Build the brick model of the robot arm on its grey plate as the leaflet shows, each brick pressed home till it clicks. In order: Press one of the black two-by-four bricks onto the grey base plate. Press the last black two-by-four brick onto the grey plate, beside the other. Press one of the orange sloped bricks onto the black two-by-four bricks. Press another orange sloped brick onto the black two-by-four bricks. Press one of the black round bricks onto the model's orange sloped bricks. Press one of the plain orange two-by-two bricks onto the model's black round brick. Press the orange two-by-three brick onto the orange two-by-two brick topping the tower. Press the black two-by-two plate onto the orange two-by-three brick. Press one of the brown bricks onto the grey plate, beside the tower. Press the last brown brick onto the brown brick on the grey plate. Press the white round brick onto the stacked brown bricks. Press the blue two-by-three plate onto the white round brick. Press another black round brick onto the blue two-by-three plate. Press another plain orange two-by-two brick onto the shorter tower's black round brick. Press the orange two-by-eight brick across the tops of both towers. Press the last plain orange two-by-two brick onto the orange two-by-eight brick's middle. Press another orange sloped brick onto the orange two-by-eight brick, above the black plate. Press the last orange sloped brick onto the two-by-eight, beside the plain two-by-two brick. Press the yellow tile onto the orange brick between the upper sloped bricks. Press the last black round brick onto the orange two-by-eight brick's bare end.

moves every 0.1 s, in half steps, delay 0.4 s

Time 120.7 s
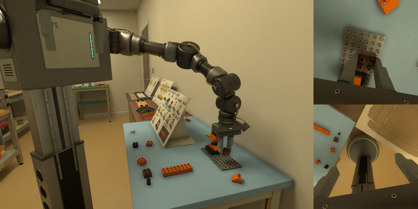C513 R455491352500600500447500415110e411400310 L572595417500600499403500477031e536490454

hold
L500514500
L500528500501500502500
L500538500
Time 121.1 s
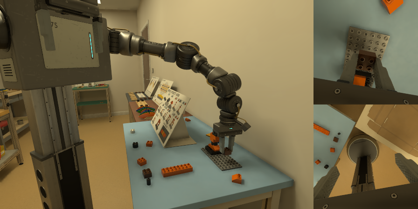C513 R455491352500600500447500415110e411400310 L573595418500600500402501479031e536491453

L502536499
L500530500
L498520501
L500512500
L500508500
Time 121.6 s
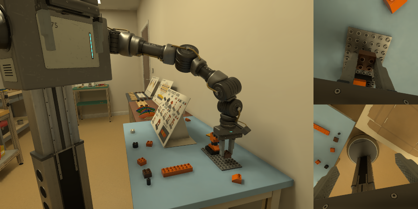C513 R455491352500600500447500415110e411400310 L574599418500600501402500479031e534495450

L500508500
L500510500
L500514500
L500518500
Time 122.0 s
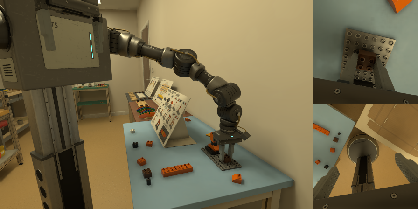C513 R455491352500600500447500415110e411400310 L574605418500600501402500479031e532499448

L500518500
hold
L500510500
L500506500
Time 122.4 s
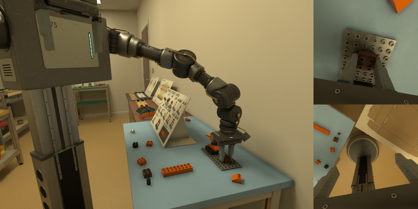C513 R455491352500600500447500415110e411400310 L574606418500600501402500479031e531501447

L500504500
L500502500
hold
hold
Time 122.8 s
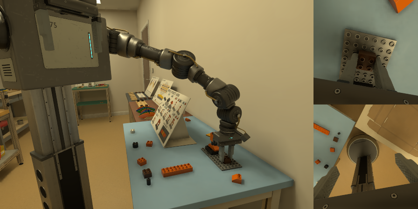C513 R455491352500600500447500415110e411400310 L574606418500600501402500479031e531501446

L500500500500500500513
hold
hold
L498500501
L498496501
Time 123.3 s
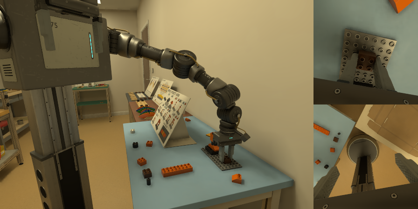C513 R455491352500600500447500415110e411400310 L574606418500600501402500479031e531501447

L498482501
L499464498500500500508
L489442495
L472430488500498500500
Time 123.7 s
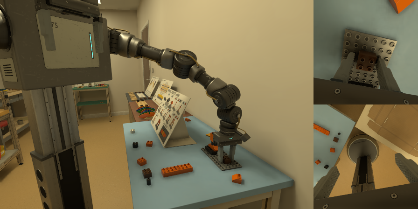C513 R455491352500600500447500415110e411400310 L574606418500600501402500479044e531501447

L438442475500496500500e523442535
L407464463
L388484459500494503500
L385494462500494503500
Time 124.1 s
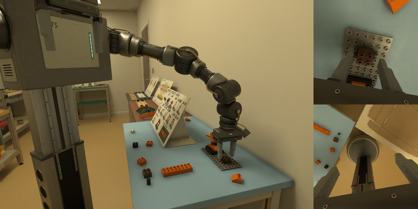C513 R455491352500600500447500415110e411400310 L573600417500600501402500478052e535495451

L380500472501492502500
L380502480500494500500e498508497
L380500490498494501500e498508497
L378500494498494501500
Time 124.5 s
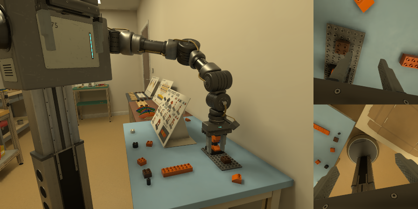C513 R455491352500600500447500415110e411400310 L557591411501600500403501476052e538486457

L376500495501492502500
L378502491501494502500
L379502485500494500500
L383504480e476524439
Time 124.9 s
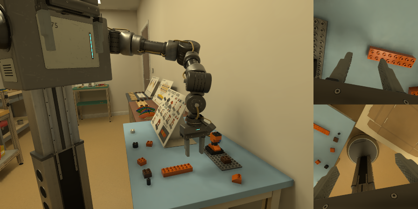C513 R455491352500600500447500415110e411400310 L533591406501600500404501471052e537488457

L395504479
L410502480501500502500
L434502486
L459502490
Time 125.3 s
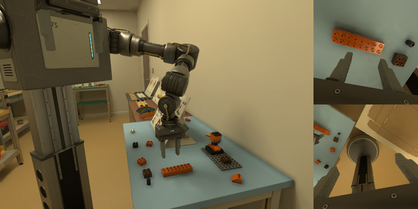C513 R455491352500600500447500415110e411400310 L512591405500600500406500467052e535493451

L477502495
L488500496
L494500499
hold
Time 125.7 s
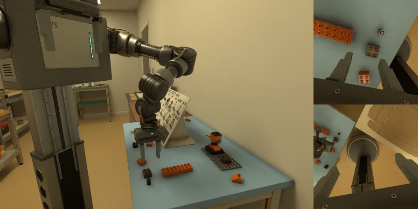C513 R455491352500600500447500415110e411400310 L490592401500600500406500466052e529497439

hold
hold
L500524500
L501548502
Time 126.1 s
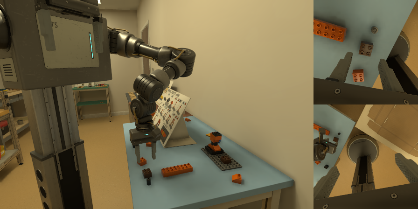C513 R455491352500600500447500415110e411400310 L487592400500600500406500466052e528498436

L501562502
L501558502
L500548500e490526503
L500532500
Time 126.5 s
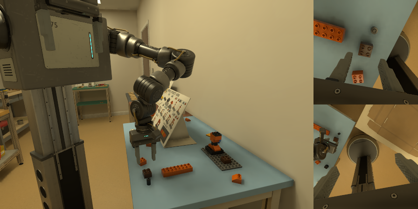C513 R455491352500600500447500415110e411400310 L487595400500600500406500466052e528499437

L499518498
L497508500
L500502500
hold
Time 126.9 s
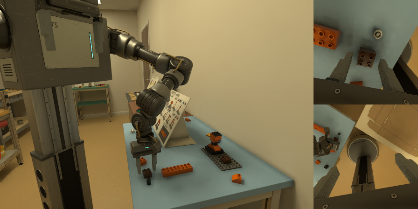C513 R455491352500600500447500415110e411400310 L487606400500600500406500466052e525507438

L500500500500500500468
L500500500
hold
hold
hold
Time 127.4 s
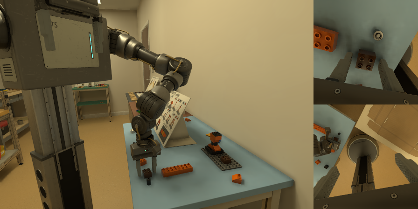C513 R455491352500600500447500415110e411400310 L487607400500600500406500466052e524509438

hold
hold
hold
L500482500
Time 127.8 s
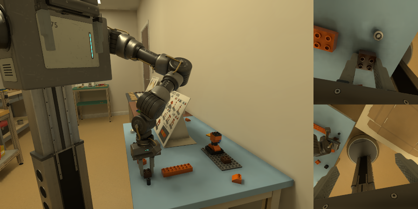C513 R455491352500600500447500415110e411400310 L487608400500600500406500466031e524509438

L503462500
L516440501
L532432504500502500500
L569442507500504500500
L600466513500504500500e537450552
L618486514500504500500e534456559
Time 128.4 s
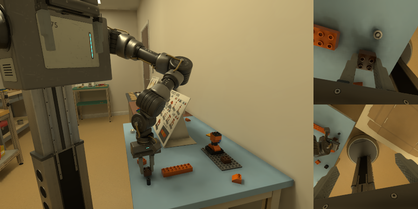C513 R455491352500600500447500415110e411400310 L487604400500600500406500466031e525506438

L622496514500506500500
L621504515500506500500
L619506516500506500500
L620508520500506500500
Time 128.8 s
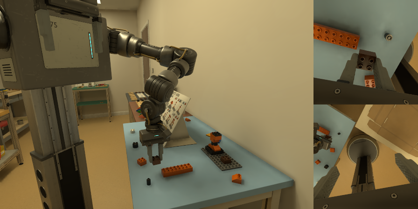C513 R455491352500600500447500415110e411400310 L499593401500600500405500468031e532496444

L620506520499508498500
L621504525499506498500
L620498528499506498500e506484508
L618492532e506482501
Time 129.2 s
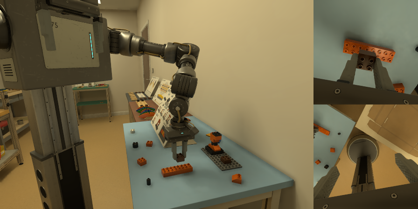C513 R455491352500600500447500415110e411400310 L520593404500600500404500471031e536491454

L612486533499504498500
L602484533
L588484531502502499500
L563490524
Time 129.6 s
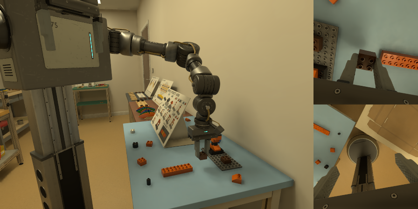C513 R455491352500600500447500415110e411400310 L544594409499600500403499476031e537489458

L538494512
L516498506
hold
hold
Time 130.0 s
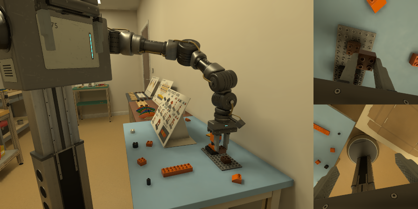C513 R455491352500600500447500415110e411400310 L569591416500600500402499478031e538487457

L500500500
hold
hold
hold
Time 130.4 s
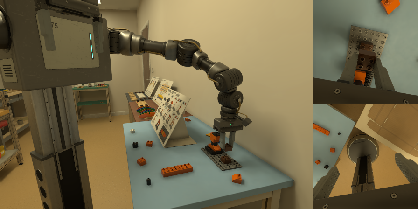C513 R455491352500600500447500415110e411400310 L574591418500600500402500478031e537488455

L498514501
L498528501
L498538501
L502536499
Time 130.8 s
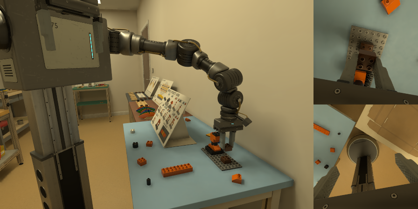C513 R455491352500600500447500415110e411400310 L574591418500600500402500478031e537488455

L500530500
L499518498
L500510500502500499500
L500508500
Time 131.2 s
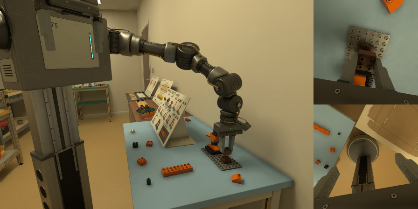C513 R455491352500600500447500415110e411400310 L574596418500600500402500478031e536491453

L500508500
L500510500
L500516500
L500520500
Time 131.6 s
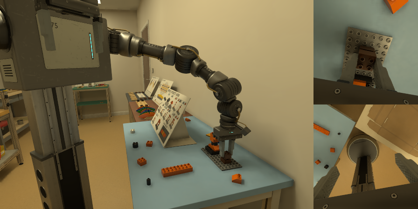C513 R455491352500600500447500415110e411400310 L574600418500600501402500478031e534495451

hold
hold
L500510500
L500506500
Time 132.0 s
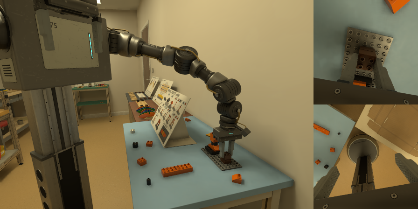C513 R455491352500600500447500415110e411400310 L574601418500600501402501478031e534496450

L500504500
L500502500
hold
hold
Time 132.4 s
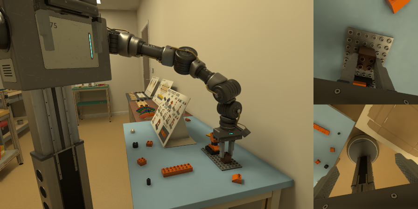C513 R455491352500600500447500415110e411400310 L574601418500600501402501478031e533497450

L500502500500500500513
hold
hold
hold
L498496501
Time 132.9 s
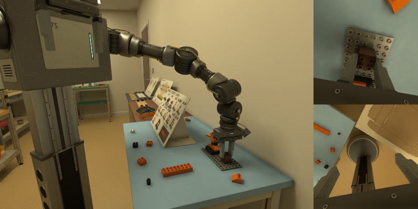C513 R455491352500600500447500415110e411400310 L574601418500600501402501478031e534496450

L498480501
L496464501
L477454506
L450454513500500503508e522446563
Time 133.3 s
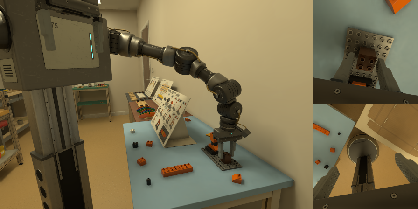C513 R455491352500600500447500415110e411400310 L574601418500600501402501478044e534497450

L420466525
L396482532
L384494541500500500500
L385496542500502500500
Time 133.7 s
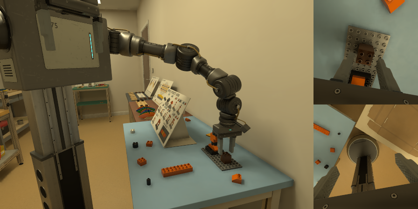C513 R455491352500600500447500415110e411400310 L572596418501600501402501478044e536491455

L386496547498510501500e501496563
L386498547496522501500e498496560
L389498552493532500500e496500567
L394500558491540501500e492506572
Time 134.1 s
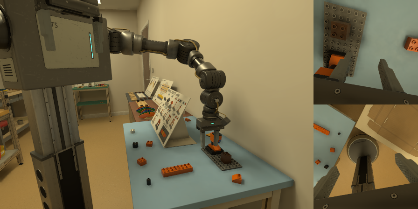C513 R455491352500600500447500415110e411400310 L553591424500600501402500478052e539485471

L397502566490546503500e488508580
L402502572490550503500e481512584
L405502577488552504500e474512595
L409504582489554505500e468512604
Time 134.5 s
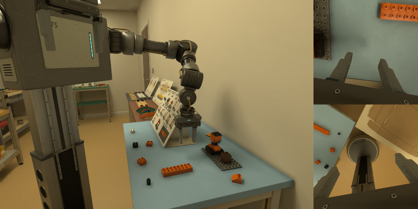C513 R455491352500600500447500415110e411400310 L533590432501600499401501488052e539485484

L412504587487558506500e458506611
L416504589487558506500e444510618
L420502591489558508500e434508621
L420502594490558510500
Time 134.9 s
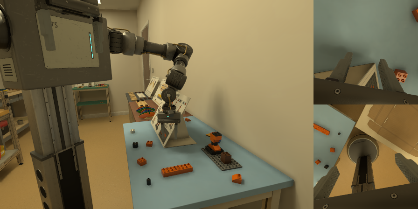C513 R455491352500600500447500415110e411400310 L513590445499600492402500520052e535487500

L421502596490560510500
L421500596491558511500
L420500598493556510500
L422500597494554512500
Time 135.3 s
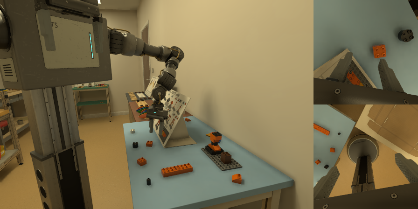C513 R455491352500600500447500415110e411400310 L493591465489598485421500561052e525489523

L422500597495550511500
L423500596497546510500
L429500590499540508500
L440498577499532508500
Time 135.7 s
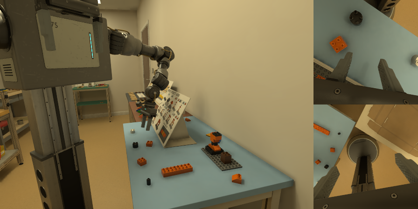C513 R455491352500600500447500415110e411400310 L479591482477596486447500585052e512486541

L457498557499522506500
L471500538500514503500
L483500522
L493500510500504500500
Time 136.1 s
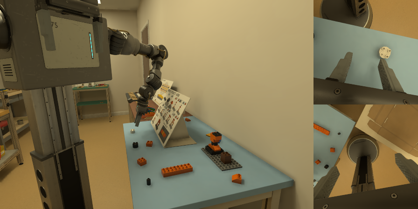C513 R455491352500600500447500415110e411400310 L462591503466594493481500598052e503482549

L498500504
L498500501
hold
hold
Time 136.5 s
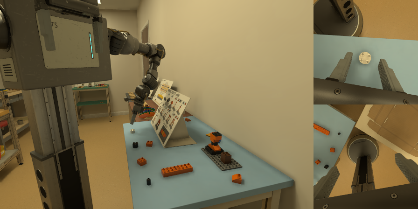C513 R455491352500600500447500415110e411400310 L455591512463593497492500600052e499479552

L499524498
L499548498e518542480
L500562500
L500558500
L502546499500500500500
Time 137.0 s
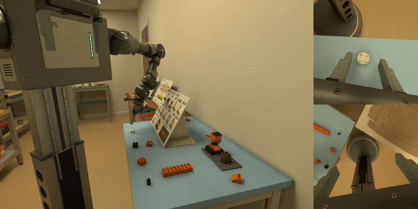C513 R455491352500600500447500415110e411400310 L455591513463593497493500600052e499479553

L500532500
L500518500
L500508500
hold
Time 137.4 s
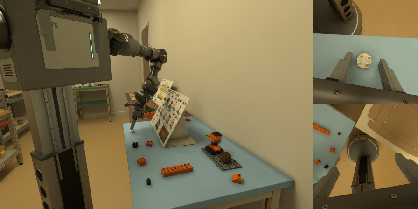C513 R455491352500600500447500415110e411400310 L454601513463593497493500600052e503488548

hold
L500500500500500500468
hold
hold
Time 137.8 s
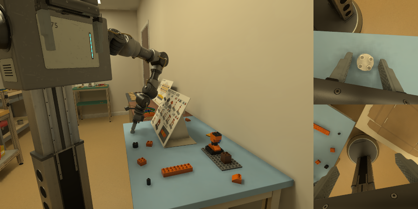C513 R455491352500600500447500415110e411400310 L455607513462593497493500600052e504492546

hold
hold
hold
L500480500
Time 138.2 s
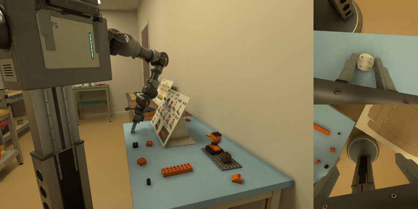C513 R455491352500600500447500415110e411400310 L455607513462593497493500600031e504492546

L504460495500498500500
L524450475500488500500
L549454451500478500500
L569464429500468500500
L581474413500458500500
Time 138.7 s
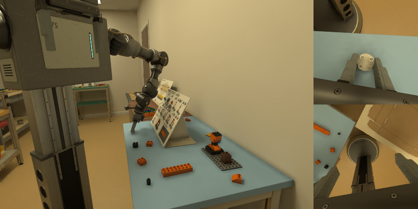C513 R455491352500600500447500415110e411400310 L455606513462593497493500600030e504491547

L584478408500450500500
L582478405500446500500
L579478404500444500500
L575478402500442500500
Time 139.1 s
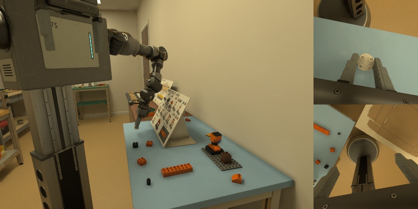C513 R455491352500600500447500415110e411400310 L465596502464593491476500597030e503485549

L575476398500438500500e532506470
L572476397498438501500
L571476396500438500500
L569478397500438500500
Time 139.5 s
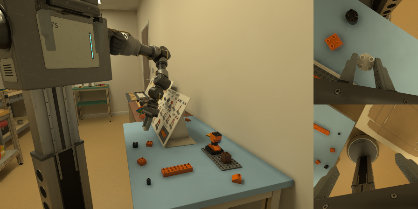C513 R455491352500600500447500415110e411400310 L482591483470593478442500581031e507485545

L571478396500438500500
L571480400499440498500
L574480401499442498500
L578484406500446500500e546510423
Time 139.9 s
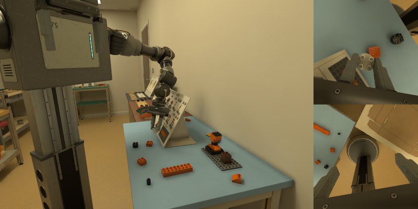C513 R455491352500600500447500415110e411400310 L496587462481593468413500549030e514487538

L586486410500450500500e545504419
L593490417500454500500e540502422
L598494428500464500500
L605496438502476499500
